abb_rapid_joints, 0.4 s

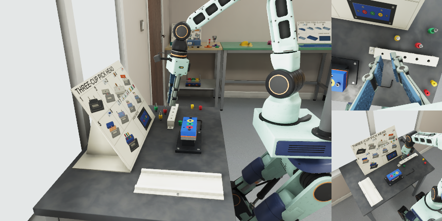R joints 43 9 37 118 -6 47 156, 454 -58 960, 15 0 -99, 36 -93 6, 20. Torso joints 280. Camera 389 923 1314, 9 -92 -38, -100 -8 -2
MoveAbsJ [42.7,8.5,37.0,117.8,-6.1,46.7,156.4], vmax, fine, tool0;
g_MoveTo 20.4;
Set_torso [279.6];

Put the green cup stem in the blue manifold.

MoveAbsJ [44.2,16.8,28.9,111.4,-7.1,37.3,164.9], vmax, fine, tool0;
g_MoveTo 21.5;
